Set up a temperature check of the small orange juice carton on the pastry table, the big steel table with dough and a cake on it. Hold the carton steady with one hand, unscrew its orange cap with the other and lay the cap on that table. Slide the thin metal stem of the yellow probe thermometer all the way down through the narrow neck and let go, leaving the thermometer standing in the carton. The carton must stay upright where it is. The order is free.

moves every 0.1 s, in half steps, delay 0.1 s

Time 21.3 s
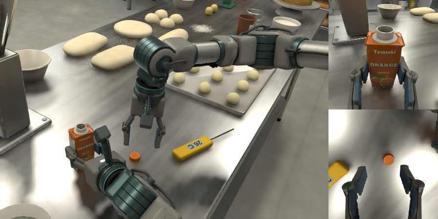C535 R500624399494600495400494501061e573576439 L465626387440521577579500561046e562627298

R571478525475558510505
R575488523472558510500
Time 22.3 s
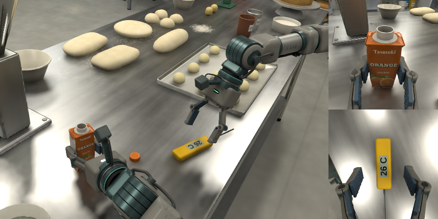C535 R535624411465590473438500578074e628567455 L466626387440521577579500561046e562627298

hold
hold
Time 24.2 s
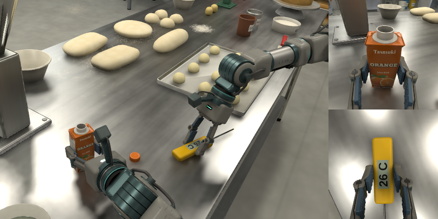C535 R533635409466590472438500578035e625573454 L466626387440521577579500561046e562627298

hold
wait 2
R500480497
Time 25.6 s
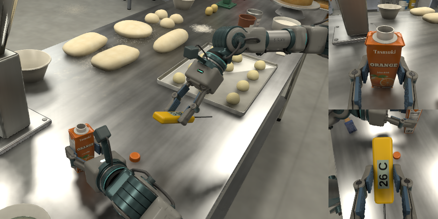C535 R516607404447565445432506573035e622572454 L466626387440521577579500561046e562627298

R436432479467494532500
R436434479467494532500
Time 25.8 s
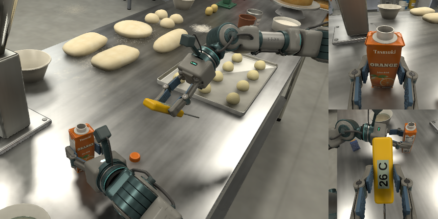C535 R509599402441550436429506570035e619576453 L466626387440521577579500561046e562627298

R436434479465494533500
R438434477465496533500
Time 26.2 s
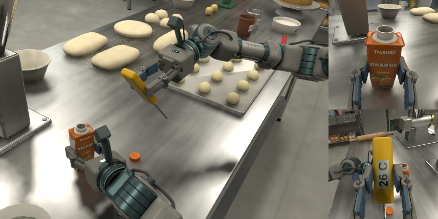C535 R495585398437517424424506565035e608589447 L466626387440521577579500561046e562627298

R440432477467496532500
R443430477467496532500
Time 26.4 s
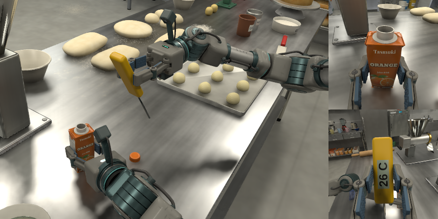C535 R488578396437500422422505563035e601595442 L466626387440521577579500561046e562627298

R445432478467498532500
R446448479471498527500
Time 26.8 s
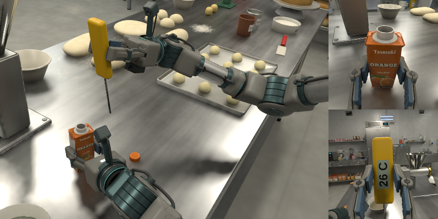C535 R476566392443467424420501559035e583605427 L465626387440521577579500561046e562627298

R468510485491500508500
R476514487496500505500
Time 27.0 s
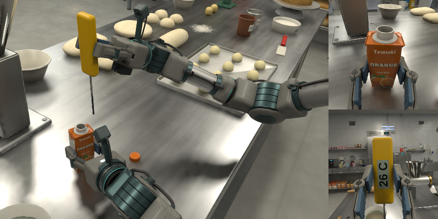C535 R471565390446459426419500559035e577606421 L465626387440521577579500561046e562627298

R484510491497500503500
R492504493
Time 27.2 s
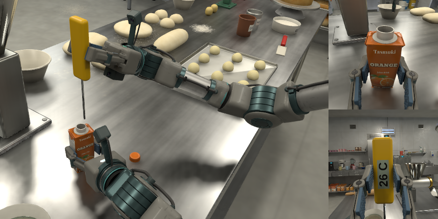C535 R468567389447457427419500559035e574607418 L465626387440521577579500561046e562627298

hold
hold
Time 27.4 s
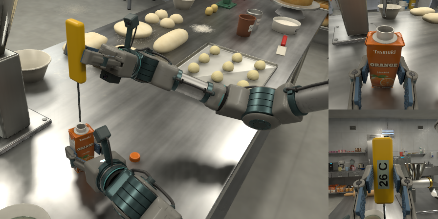C535 R466568389447456428419500559035e573607417 L465626387440521577579500561046e562627298

hold
R503502497
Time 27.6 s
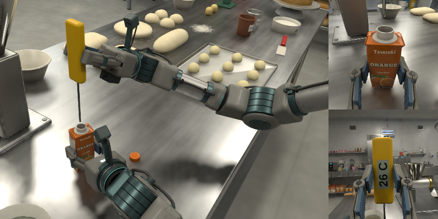C535 R466568389447456428419500559035e573607417 L466626387440521577579500561046e562627298

R501510498
R504516498
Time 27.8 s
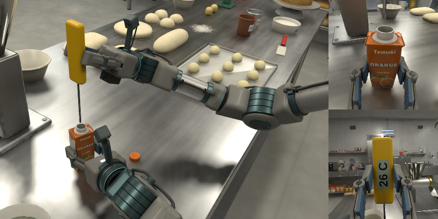C535 R466568389447456427419500559035e573607417 L466626387440521577579500561046e562627298

R504522498
R503532497
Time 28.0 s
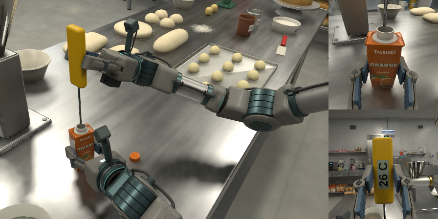C535 R467571389447456427419500559035e574608416 L466626387440521577579500561046e562627298

R503540497
R501546498
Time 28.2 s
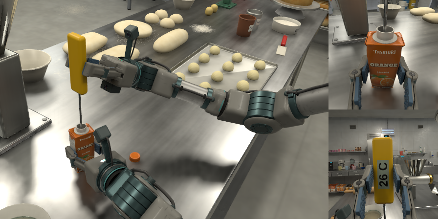C535 R467576389447456427419500559035e574609415 L466626387440521577579500561046e562627298

R503552497
R503554497
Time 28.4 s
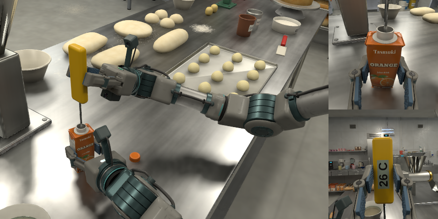C535 R467580389447456428419500559035e574610414 L466626387440521577579500561046e562627298

R503552497
R503542497
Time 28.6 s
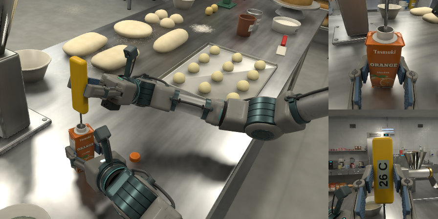C535 R467588390447456428419500559035e574611412 L466626387440521577579500561046e562627298

R503530497
R503514497
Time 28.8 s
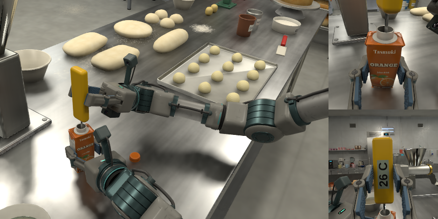C535 R467592390447456428419500559035e574612411 L466626387440521577579500561046e562627298

hold
hold
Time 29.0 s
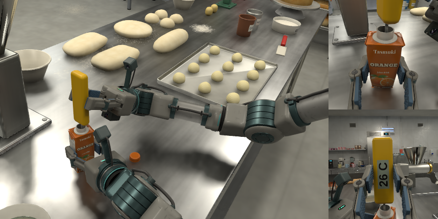C535 R467594390447456428419500559035e574612410 L466626387440521577579500561046e562627298

hold
R503498497
R503502497
R503506497500502500500
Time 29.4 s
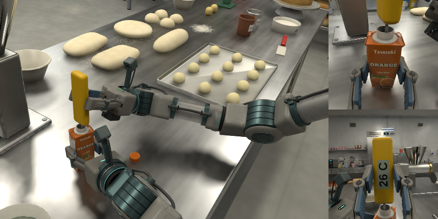C535 R467594390447456427419500559035e574612410 L466626387440521577579500561046e562627298

R503506497
R501504496
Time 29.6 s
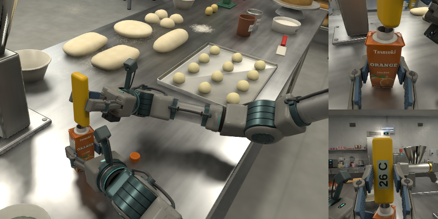C535 R467595390447456428420500559035e574613410 L466626387440521577579500561046e562627298

R501504496
R503504497
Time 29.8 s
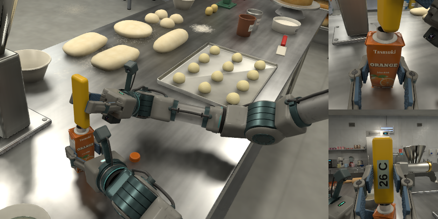C535 R467596390446456428420500560035e574613409 L466626387440521577579500561046e562627298

R503496497
hold
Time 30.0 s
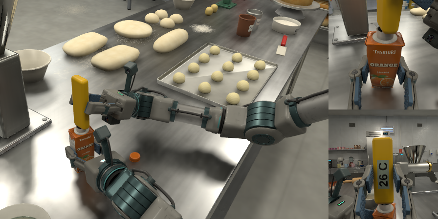C535 R467596390447455428420500560035e574613409 L466626387440521577579500561046e562627298

hold
hold
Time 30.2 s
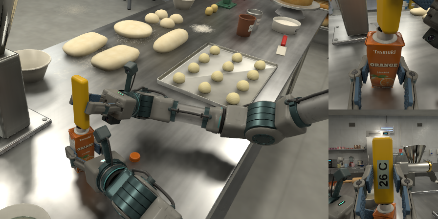C535 R467596390446456428420500560035e574613409 L466626387440521577579500561046e562627298

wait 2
R503496497500500500525
hold
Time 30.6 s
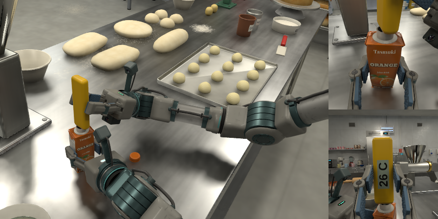C535 R467596390446456428420500560035e574613409 L466626387440521577579500561046e562627298

hold
hold
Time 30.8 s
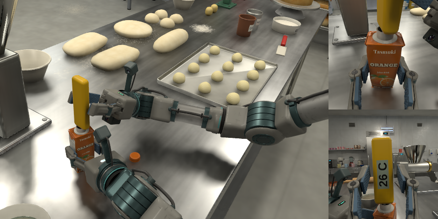C535 R467596390446456428420500560058e574613409 L466626387440521577579500561046e562627298

R501496498500500500509 L503496497500500500531
R508492507
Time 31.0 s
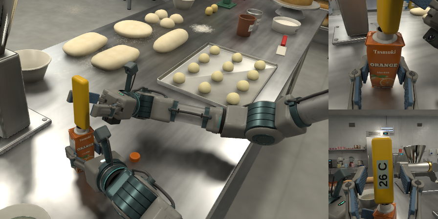C535 R467596390446456428420500560062e574613409 L466626387440521577579500561046e562627298

R518484519500500500507 L501496496500500500533
R531476535
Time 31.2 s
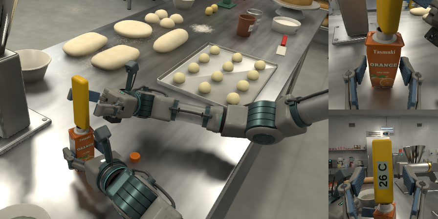C535 R468596391446456428420500560072e575613410 L466626387440521577579500561069e563627298

R542472550502500501506 L504496495500500500504
R546470559 L511494488
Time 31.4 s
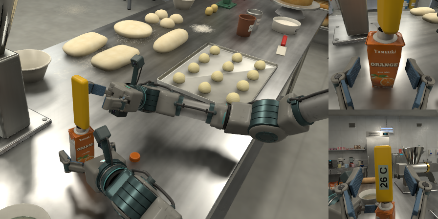C535 R471594394446456428420500560075e578613413 L466626387440521577579500561081e562627298

R546470559500498500503 L517490480500500500503
R541474547 L526484467e515514473
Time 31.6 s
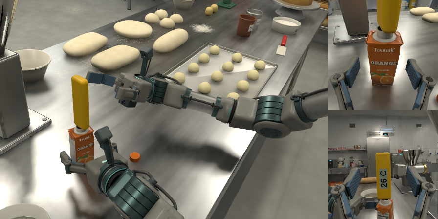C535 R477590403446456428420500560083e582613417 L467626386440521577579500561084e563628298

R530478532 L535478457502500501503e520520459
R517486517 L540476448e527518460
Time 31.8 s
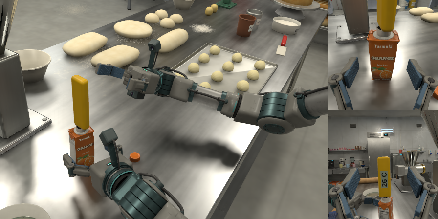C535 R480589407447456428419500559084e585612421 L469624383440521577579500561085e566629295

L539474446e532514467
L531478453e525510474
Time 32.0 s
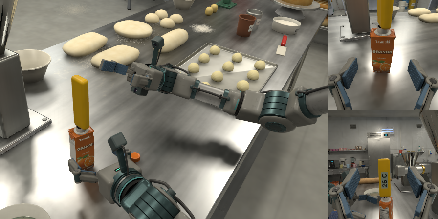C535 R482587410447456428419500559084e587612422 L475621376440521577579500561088e569631291

L525482466e519506482
L514488481
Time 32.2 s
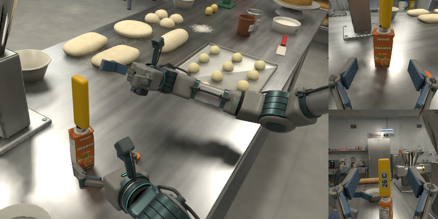C535 R482587410447456428419500559084e587612422 L478619372440521577579500561088e573632287

L505494491500500500505
hold
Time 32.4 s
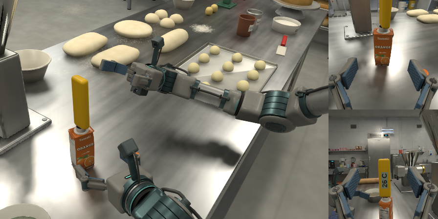C535 R482587409447456428419500559084e587612422 L479618370440521577579500561088e575633286

hold
L501496498500500500496
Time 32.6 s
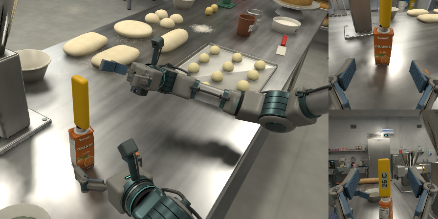C535 R482587410447456428419500559084e587612422 L479619370440521577579500561093e575633286

hold
hold
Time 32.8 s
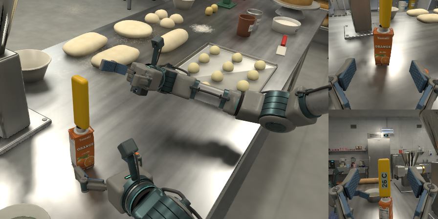C535 R482587410447456428419500559084e587612422 L479619370440521577579500561091e575633286

hold
hold
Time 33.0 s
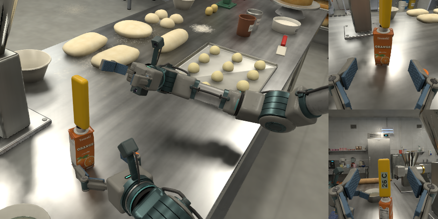C535 R482587410447456428419500559084e587612422 L479619370440521577579500561090e575633286

hold
hold
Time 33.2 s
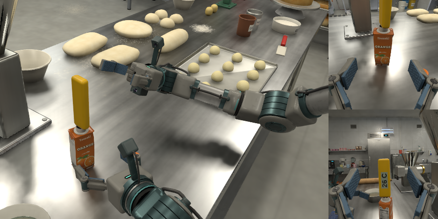C535 R482587410447456428419500559084e587612422 L479618370440521577579500561090e575633286

hold
hold
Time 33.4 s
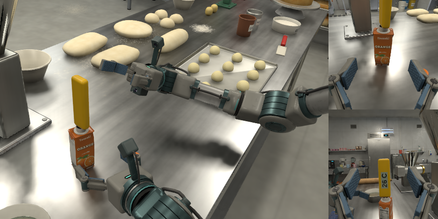C535 R482587410447456428419500559084e587612422 L479618370440521577579500561090e575633286

hold
hold
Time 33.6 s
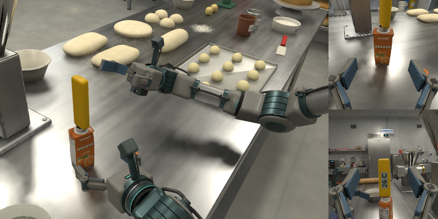C535 R482587410447456428419500559084e587612422 L479618370440521577579500561090e575633286

done
